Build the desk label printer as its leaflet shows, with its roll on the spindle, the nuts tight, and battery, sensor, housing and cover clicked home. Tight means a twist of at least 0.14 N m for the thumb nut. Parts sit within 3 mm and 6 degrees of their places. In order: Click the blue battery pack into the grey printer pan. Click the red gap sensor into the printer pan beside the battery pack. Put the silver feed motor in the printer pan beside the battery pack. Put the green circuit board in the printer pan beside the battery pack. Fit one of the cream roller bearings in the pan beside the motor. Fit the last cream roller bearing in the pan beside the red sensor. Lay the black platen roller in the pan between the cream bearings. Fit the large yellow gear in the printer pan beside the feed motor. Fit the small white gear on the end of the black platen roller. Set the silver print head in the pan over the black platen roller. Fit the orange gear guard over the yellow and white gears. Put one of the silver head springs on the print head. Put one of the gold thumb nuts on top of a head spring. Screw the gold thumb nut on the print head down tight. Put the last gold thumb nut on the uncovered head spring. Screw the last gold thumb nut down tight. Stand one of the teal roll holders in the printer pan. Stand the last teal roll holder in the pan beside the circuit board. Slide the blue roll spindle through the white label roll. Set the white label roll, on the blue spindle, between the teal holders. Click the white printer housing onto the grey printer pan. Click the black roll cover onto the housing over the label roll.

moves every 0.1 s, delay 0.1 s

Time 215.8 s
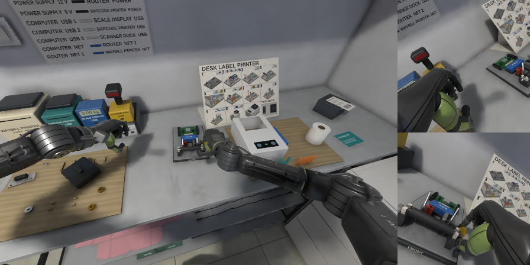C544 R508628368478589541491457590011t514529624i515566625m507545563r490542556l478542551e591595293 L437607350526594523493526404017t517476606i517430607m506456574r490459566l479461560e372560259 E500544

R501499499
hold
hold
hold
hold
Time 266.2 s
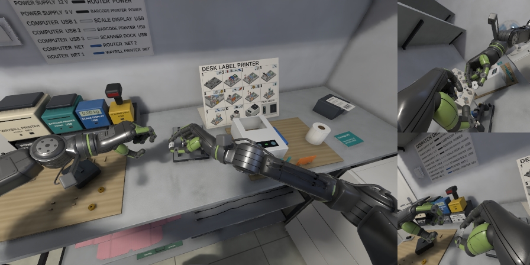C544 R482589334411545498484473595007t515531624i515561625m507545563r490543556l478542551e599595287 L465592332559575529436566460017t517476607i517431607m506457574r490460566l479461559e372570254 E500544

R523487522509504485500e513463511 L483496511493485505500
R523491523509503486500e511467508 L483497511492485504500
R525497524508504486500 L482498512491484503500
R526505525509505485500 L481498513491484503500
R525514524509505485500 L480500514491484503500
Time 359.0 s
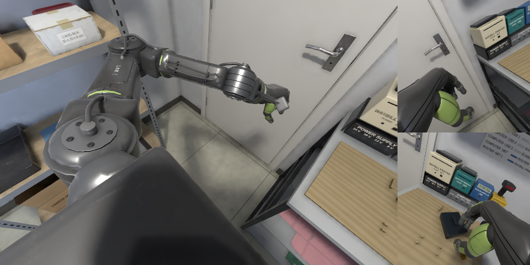C556 R645597257497593536560473575029t515525625i523569625m506569625r490540566l478539559e607550149 L555598342534594497426525437017t515476624i515430625m506456574r490460566l479460559e447558351 E544555

E366541
E386535
E416525
hold
hold
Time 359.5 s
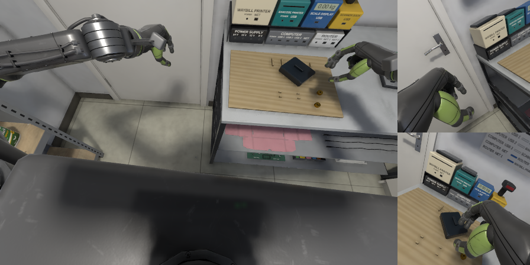C568 R597593346475593526499473596029t515525625i523569625m506569625r490540566l478539559e635547238 L473595355528594520483525405017t515476624i515430625m506456574r490460566l479460559e384555293 E504567

hold
hold
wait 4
L500500499
L502503497499502499500
L504508495497503499500
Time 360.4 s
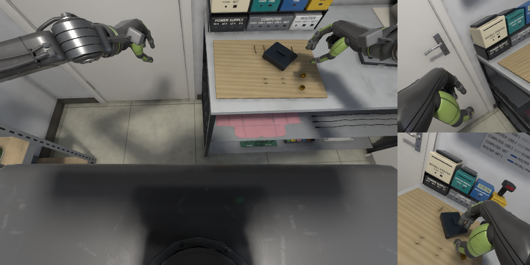C569 R589593353473593524492473596029t515525625i523569625m506569625r490540566l478539559e635546249 L465595353527594522490525404017t515476624i515430625m506456574r490460566l479460559e380555284 E500569

L505512494496504499500e501508500
L508514492495506498500e501512499
L510517490494508496500e501513498
L511520488493509495500e502514498
L513521487493509494500e501516497
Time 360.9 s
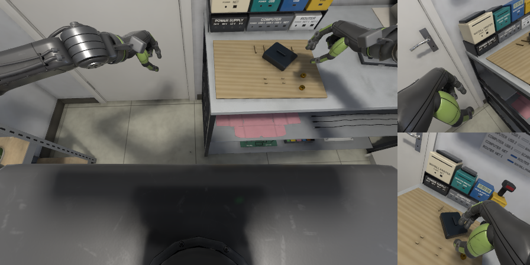C569 R589593353473593524492473596029t515525625i523569625m506569625r490540566l478539559e635546249 L468601350531594513483519403017t515476624i515430625m506456574r490460566l479460559e381559284 E500569

L514521485493509493500e502518496
L515522484493509491500e502520494
L515522484494509489500e502522492
L514522484494508487500e503524490
L513521485495506486500e503525488
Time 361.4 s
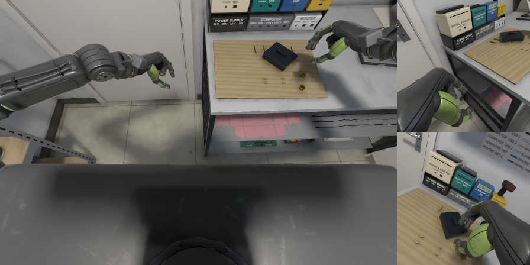C569 R589593353473593524492473596029t515525625i523569625m506569625r490540566l478539559e635546249 L478614341546588492466509406017t515476624i515430625m506456574r490460566l479460559e382570281 E500569

L511519488497504485500e503525486
L508520490498501484500e503525483
L504520492499498484500e503525480
L499522495499495485500e503524477
L493525498500491487500e504523475
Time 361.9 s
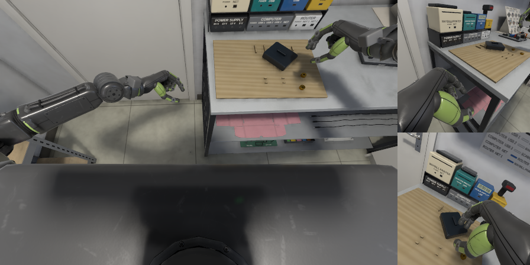C569 R589593353473593524492473596029t515525625i523569625m506569625r490540566l478539559e635546249 L484624335566573484464512408017t515476624i515430625m506456574r490460566l479460559e384583273 E500569

L486528499501487489500e503522472
L479533499501483492500e503520469
L472538498500481495500e504518468
L465542496499479498500e504515467
L457548492498478503500e504513466
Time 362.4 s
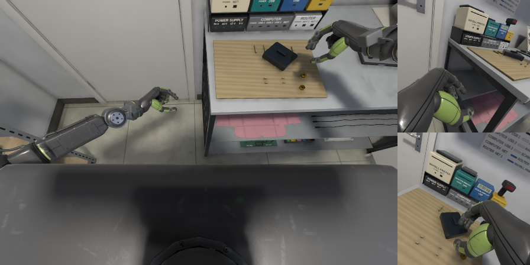C569 R589593353473593524492473596029t515525625i523569625m506569625r490540566l478539559e635546249 L478639335582558501489518402017t515476624i515430625m506456574r490460566l479460559e386595258 E500569

L452552485497477507500e504510465
L447555478495477510500e503507466
L444555470492478512500e503503467
L442554462490479515500e503501467
L441551454489481517500e503499468
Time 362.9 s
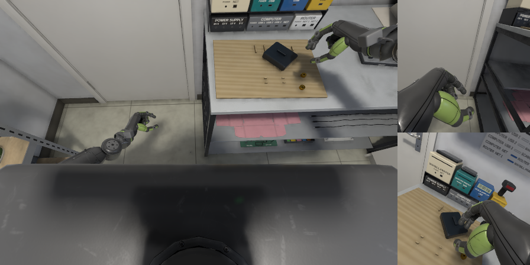C569 R589593353473593524492473596029t515525625i523569625m506569625r490540566l478539559e635546249 L452667329568567530529513405017t515476624i515430625m506456574r490460566l479460559e388599239 E500569

L442547448487483517500e503497470
L445541444486485517500e503496473
L449536442486487517500e503495475
L453529442486489516500e502494477
L458522444486490514500e502494480
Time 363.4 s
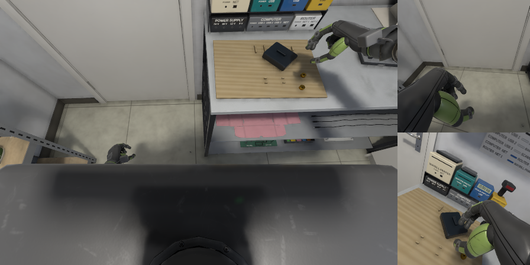C569 R589593354473593524492473596029t515525625i523569625m506569625r490540566l478539559e635546250 L416696298529592527558505419017t515476624i515430625m506456574r490460566l479460559e389598222 E500569

L464517447486492512500e502494483
L470513453488494511500e502494486
L475509460490495509500e501495489
L481505469491496507500e501496491
L487503478494497505500
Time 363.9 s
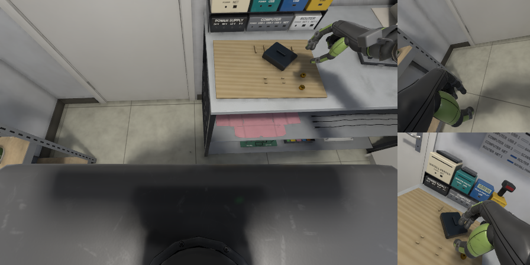C569 R589593354473593524492473596029t515525625i523569625m506569625r490540566l478539559e635546250 L396706269505600506568501427017t515476624i515430625m506456574r490460566l479460559e390594213 E500569

L493501487497499503500
L497500495498500501500
hold
hold
hold
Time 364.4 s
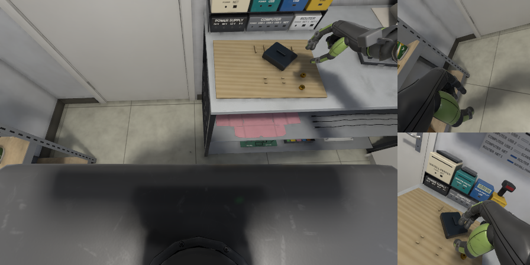C569 R589593354473593524492473596029t515525625i523569625m506569625r490540566l478539559e635546250 L391707263500600500570500428017t515476624i515430625m506456574r490460566l479460559e390593211 E500569

hold
hold
L500500501
L501501502
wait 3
B500500499
B499501494
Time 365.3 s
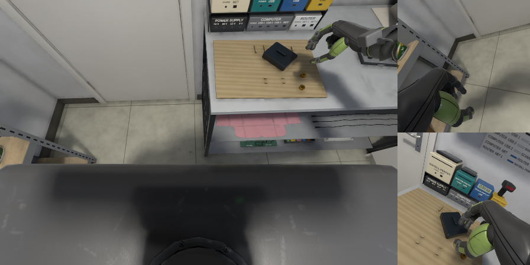C569 R589593354473593524492473596029t515525625i523569625m506569625r490540566l478539559e635546250 L392707263500600500570500428017t515476624i515430625m506456574r490460566l479460559e390594212 E500569

B498502487
B497503478
B496504470
B496505463
B495506457
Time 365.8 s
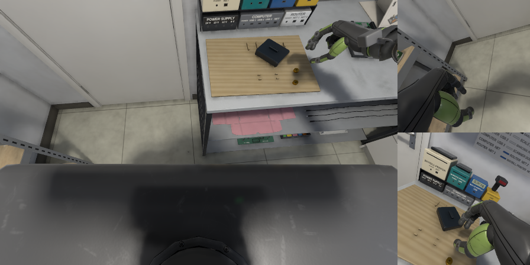C569 R589593354473593524492473596029t515525625i523569625m506569625r490540566l478539559e635546250 L392707263500600500570500428017t515476624i515430625m506456574r490460566l479460559e390594211 E500569

B494507450
B493508443
B492509438
B492509433
B492510429
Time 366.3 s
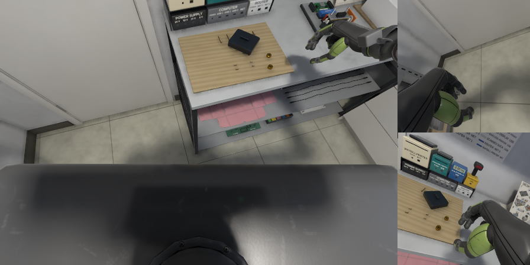C569 R589593354473593524492473596029t515525625i523569625m506569625r490540566l478539559e635546250 L392707263500600500570500428017t515476624i515430625m506456574r490460566l479460559e390594212 E500569

B491511425
B490511422
B490511420
B491512419
B491512418
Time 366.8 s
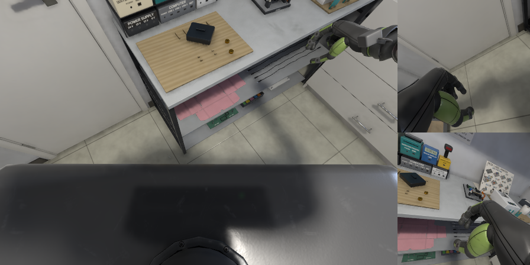C569 R589593354473593524492473596029t515525625i523569625m506569625r490540566l478539559e635546250 L392707263500600500570500428017t515476624i515430625m506456574r490460566l479460559e390594212 E500569

B490512419
B490511420
B491511421
B491511423
B491511427
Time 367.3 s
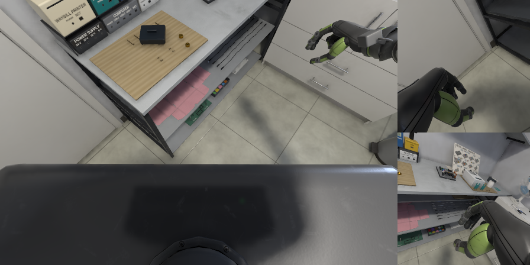C569 R589593354473593524492473596029t515525625i523569625m506569625r490540566l478539559e635546250 L392707263500600500570500428017t515476624i515430625m506456574r490460566l479460559e390594212 E500569

B492510431
B492509436
B493508441
B493507447
B494506453
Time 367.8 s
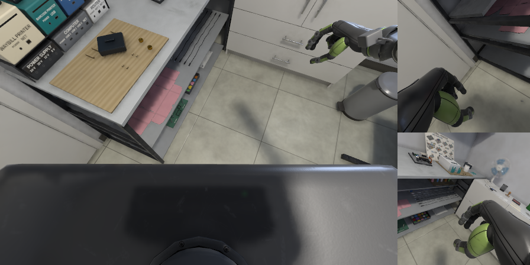C569 R589593354473593524492473596029t515525625i523569625m506569625r490540566l478539559e635546250 L392707263500600500570500428017t515476624i515430625m506456574r490460566l479460559e390594212 E500569

B495506460
B496505467
B497503475
B498502483
B499501491
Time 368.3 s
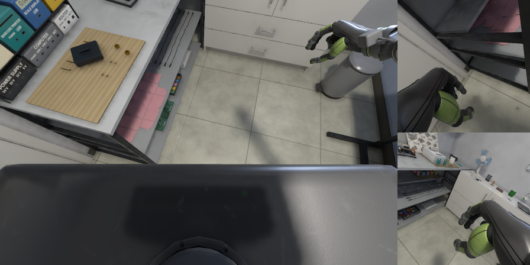C569 R589593354473593524492473596029t515525625i523569625m506569625r490540566l478539559e635546250 L392707263500600500570500428017t515476624i515430625m506456574r490460566l479460559e391594212 E500569

hold
hold
hold
hold
hold
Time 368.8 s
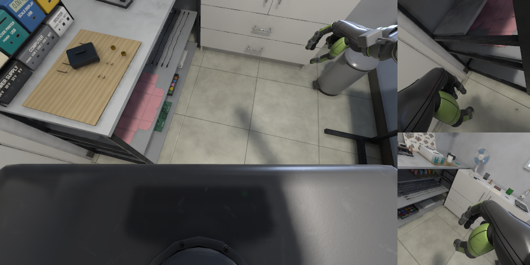C569 R589593354473593524492473596029t515525625i523569625m506569625r490540566l478539559e635546250 L392707263500600500570500428017t515476624i515430625m506456574r490460566l479460559e390594212 E500569

hold
R500502501 L500502500
R500506501e500506500 L500506500e500506500
R500510500e500511500 L500509501e499510500
R499512500e500514499 L499512501e499513500
R499514500e500516500 L499514500e499515500
R500518500e500519500 L500518500e499518500
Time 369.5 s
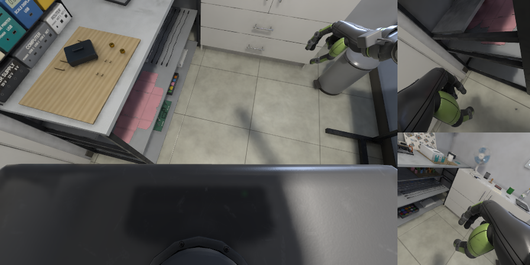C569 R589593354473593524492473596029t515525625i523569625m506569625r490540566l478539559e635546250 L392707263500600500570500428017t515476624i515430625m506456574r490460566l479460559e390594212 E500569

R500520501e500521500 L500521500e500521500
R500523501e500522500 L500523501e502523500
R500526501e500521501 L500526501e504525501
R500523501e500520501 L500523501e502522501
R499519501e500519500 L500519500e500519500
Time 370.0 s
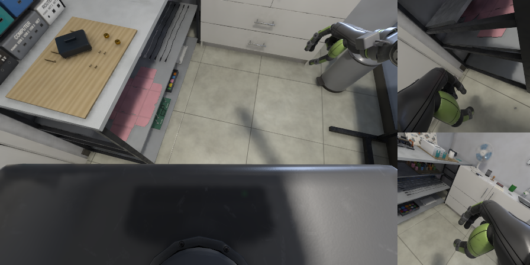C569 R589595354473593524492473596029t515525625i523569625m506569625r490540566l478539559e635547250 L392709263500600500570500428017t515476624i515430625m506456574r490460566l479460559e391595212 E500569

R499518500e500519500 L500518500e499518499
R500518501e500520500 L500519500e499519499
R500521501e500521500 L500521501e500521500
R500521501e500521500 L500520501e500520500
R500520501e500520500 L500519500e500520500
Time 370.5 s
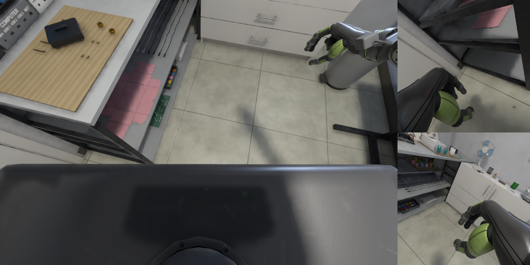C569 R589595354473593524492473596029t515525625i523569625m506569625r490540566l478539559e635546250 L392709263500600500570500428017t515476624i515430625m506456574r490460566l479460559e391595212 E500569

R500519501e500520500 L499519500e499519500
R500520501e500520500 L500520500e500521500
R499520500e500520500 L500520501e500520500
R499519501e500520500 L500519501e500519500
R500519501e500520500 L500518501e500519500
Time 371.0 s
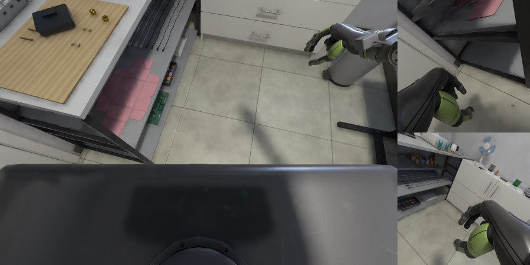C569 R589595354473593524492473596029t515525625i523569625m506569625r490540566l478539559e635546250 L392709263500600500570500428017t515476624i515430625m506456574r490460566l479460559e391595212 E500569

R500519501e500519500 L500518500e500519500
R500519501e500519500 L500519500e500519500
R500519501e500519500 L500519500e500520500
R500520501e500520500 L500519501e500520500
R500519501e500520500 L500519500e500519500
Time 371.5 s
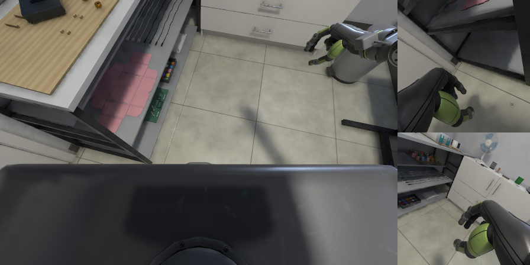C569 R589595354473593524492473596029t515525625i523569625m506569625r490540566l478539559e635547250 L392709263500600500570500428017t515476624i515430625m506456574r490460566l479460559e391595212 E500569

R500519500e500519500 L500519500e500519500
R500518501e500519499 L500519500e500519500
R499518501e500519500 L499519501e500519500
R499520500e500519500 L499519501e500519500
R500518501e500519500 L500518500e500519500
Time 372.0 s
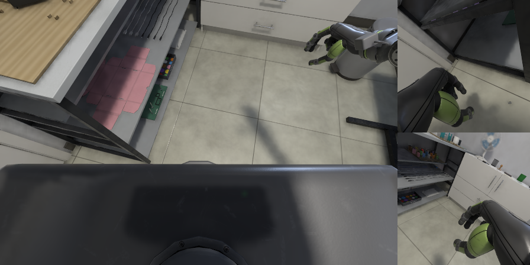C569 R589595354473593524492473596029t515525625i523569625m506569625r490540566l478539559e635547250 L392709263500600500570500428017t515476624i515430625m506456574r490460566l479460559e391595212 E500569

R500519501e500519500 L501518500e500519500
R500519501e500519500 L500518500e499519500
R500519501e500520499 L500519501e499520500
R500522501e500521500 L500522500e501522500
R500521500e500521499 L499520500e500521500
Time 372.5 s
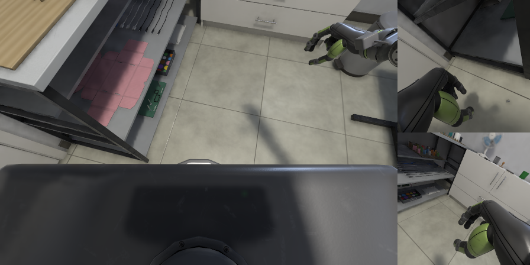C569 R589594354473593524492473596029t515525625i523569625m506569625r490540566l478539559e635546250 L392708263500600500570500428017t515476624i515430625m506456574r490460566l479460559e391595212 E500569

R499520501e500521499 L500520500e500520500
R500520501e500520500 L500520500e500520500
R500520501e500520500 L500521500e501521500
R500518501e500520499 L500519501e500519500
R500519500e500519499 L500518501e499518500
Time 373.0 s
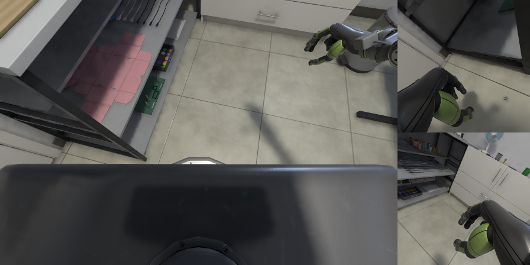C569 R589595354473593524492473596029t515525625i523569625m506569625r490540566l478539559e635547250 L392709263500600500570500428017t515476624i515430625m506456574r490460566l479460559e391595212 E500569

R500519500e500519499 L500518500e499519499
R499520501e500521499 L500520500e500521499
R499521501e500521500 L500521500e500521500
R500519501e500520499 L500519500e499519500
R500515501e500520498 L500515500e497516499
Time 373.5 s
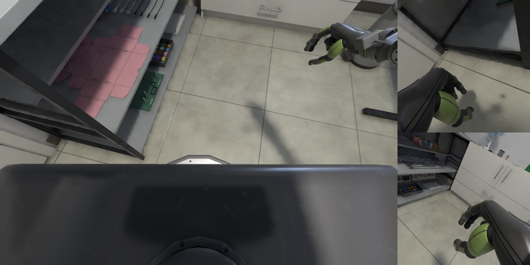C569 R589595354473593524492473596029t515525625i523569625m506569625r490540566l478539559e635547250 L392708263500600500570500428017t515476624i515430625m506456574r490460566l479460559e391595212 E500569

R500512500e500517498 L499512500e497513499
R500509500e500511499 L499509500e498509500
R500506501e500506499 L500506500e500506500
hold
hold
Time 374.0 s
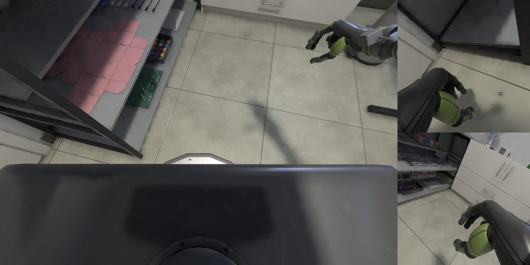C569 R589593354473593524492473596029t515525625i523569625m506569625r490540566l478539559e635546250 L392707263500600500570500428017t515476624i515430625m506456574r490460566l479460559e390593212 E500569

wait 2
Li500499500
Lt499506502i499492502
Lt499519502i499479501
Lt500529500i500470499
Lt501529497i501473496
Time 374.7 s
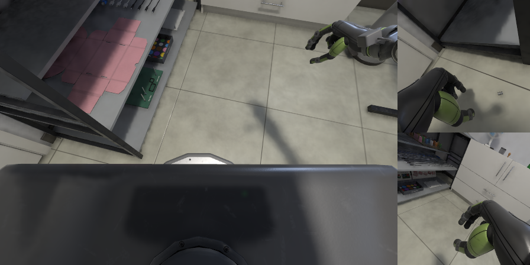C569 R589593354473593524492473596029t515525625i523569625m506569625r490540566l478539559e635546250 L392707263500600500570500428029t514483626i515421627m506456574r490460566l479460559e390594212 E500569

Lt501520497
hold
hold
hold
L501502502499501501500t500491501i500509500
L503505504498502502500t500488501i500511500
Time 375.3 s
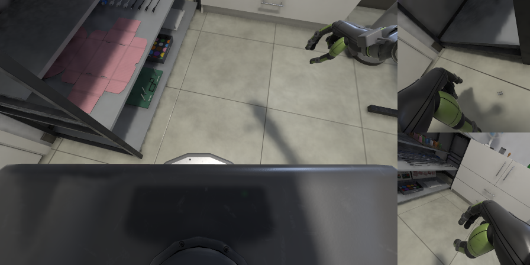C569 R589593354473593524492473596029t515525625i523569625m506569625r490540566l478539559e635546250 L392707263500600500570500428070t515513623i515398625m506456574r490460566l479460559e390594212 E500569

L505509507497504504500t500486501
L506513509496506506500t500489496i500510489
L509518512495507507500t499488489i500513482
L510520514494508509500t500487483i500511484
L511521514493508509500t501490486i501509492
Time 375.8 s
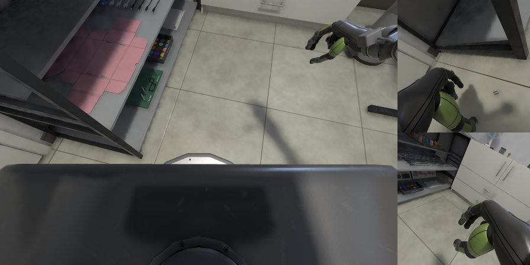C569 R589593354473593524492473596029t515525625i523569625m506569625r490540566l478539559e635546250 L394713267491599494563501423040t515493620i516419616m506456575r490460566l479460559e395601216 E500569

L511521514493508509500t501488492i501510498
L511521514494509509500t501490497i501512500
L510521514494509509500t502488499i501505500
L509518512494507508500t501493500i500502500
L508515510495506506500t499503500i500502499m500500499r500500499
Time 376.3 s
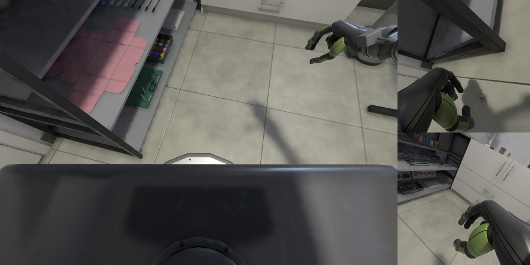C569 R589593354473593524492473596029t515525625i523569625m506569625r490540566l478539559e635546250 L399725275472595486549502413015t517475606i517433608m506456574r490460566l479460559e407613227 E500569

L506511507497504504500t499504500i500503500m500500499r500500501
L504506505498503503500t500500499m500501500r500500501
L502503502t501497500i500501500m500500501
Lt501496500
Lt500499500i500502499m500499500r500500499
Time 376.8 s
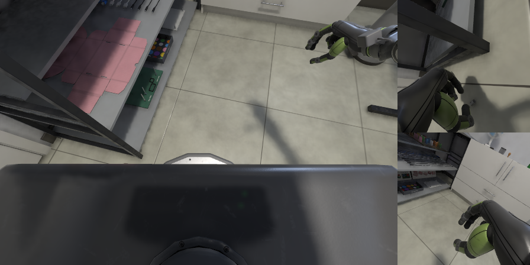C569 R589593354473593524492473596029t515525625i523569625m506569625r490540566l478539559e635546250 L402730278463591483543500410012t517474606i517435608m506457574r490460567l479460559e414618233 E500569

Lt500497499i501504499m500500498r500500498l500500499
Lt500500499i500501500m500500499r500500499l500501500
Lt500499500i500499500m500500501
L499500499r500500501l500500501
Lm500500501
hold
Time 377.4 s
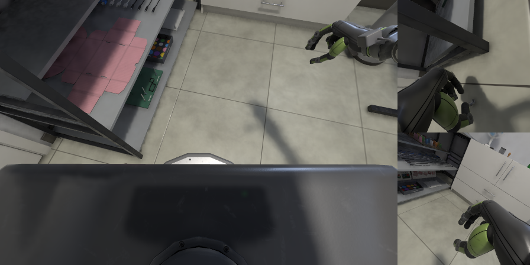C569 R589593354473593524492473596029t515525625i523569625m506569625r490540566l478539559e635546250 L402730278463591483543500410010t517471606i518436607m506457574r490460565l479461559e414618232 E500569

hold
L499504499
L497507498
L496510498
L496512498
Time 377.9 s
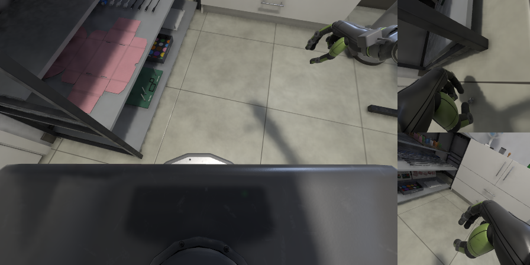C569 R589593354473593524492473596029t515525625i523569625m506569625r490540566l478539559e635546250 L400732277463591483543500410009t517471606i518436607m506457574r490460566l479461560e415619233 E500569

L497511498
L497508498
L498506499
L498504499
L499502500
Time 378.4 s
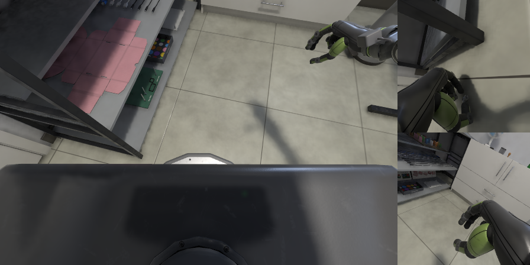C569 R589593354473593524492473596029t515525625i523569625m506569625r490540566l478539559e635546250 L399737276463591483543500410009t517471606i518436607m506457574r490460566l479461560e420621238 E500569

hold
hold
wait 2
L500501500
Lt500495500i500505500
hold
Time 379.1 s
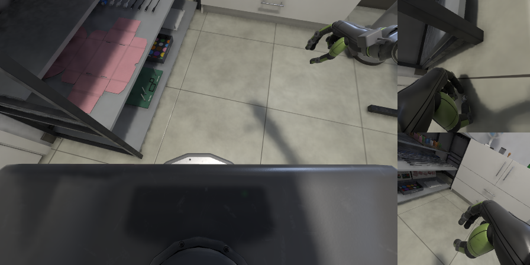C569 R589593354473593524492473596029t515525625i523569625m506569625r490540566l478539559e635546250 L399738276463592483543501410009t517471606i518436607m506457574r490460566l479461560e421621239 E500569

hold
Li500505500
Lt500499500
Lt500503500i500505500
Li500505500
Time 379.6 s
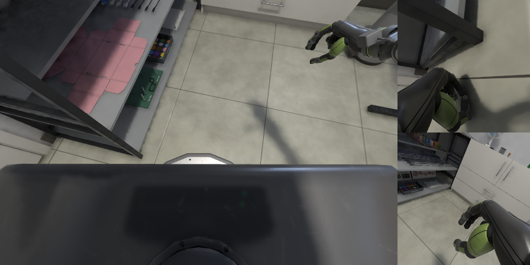C569 R589593354473593524492473596029t515525625i523569625m506569625r490540566l478539559e635546250 L399738276463591483543501410001t517466606i518443608m506457574r490460566l479461560e421621239 E500569

hold
L500501499t500499500i500501500
Lt500496499i500502498m500500498r500500498l500500498
L500501499i500501499m500500497r500500497
Lm500500497l501500497
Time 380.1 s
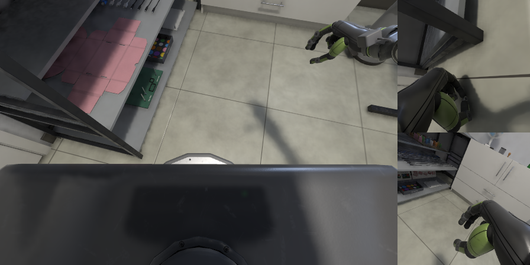C569 R589593354473593524492473596029t515525625i523569625m506569625r490540566l478539559e635546250 L398738276463591483543501410000t517467606i519446608m506457573r490460565l478461559e421621239 E500569

Lt501498499i501503499m500500497r500500497
Lm500500497r500500497l501499498
Lt501497498i501504498m500500497r500500497l500500498
Lm500500497r500500497l500500498
L500501500m500500497r500500497l500500498
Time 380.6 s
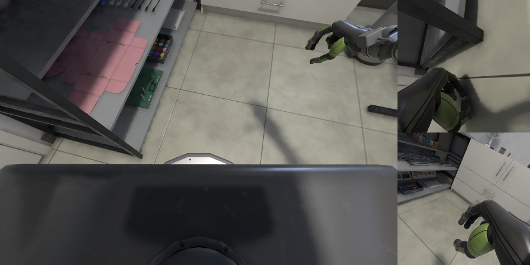C569 R589593354473593524492473596029t515525625i523569625m506569625r490540566l478539559e635546250 L398738276463591483543501410000t518466606i519445608m506457568r490460561l479460555e421621239 E500569

L500499500m500500497l500499498
L500496500m500500497r500499498l500499498
L499493501t500498499m500499498l500499498
L500491501t499500500i500503499r499498499l500499499
L500491500m500499501r499498501l500500501
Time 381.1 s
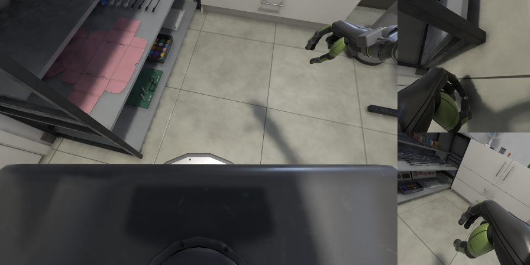C569 R589593354473593524492473596029t515525625i523569625m506569625r490540566l478539559e635546250 L398736276463592483543500410000t518466606i519445608m506456564r490460558l478459552e419621237 E500569

L500491500m500500503r500499502
L499491501t500499499l501501502
L500492500
L500494500
hold
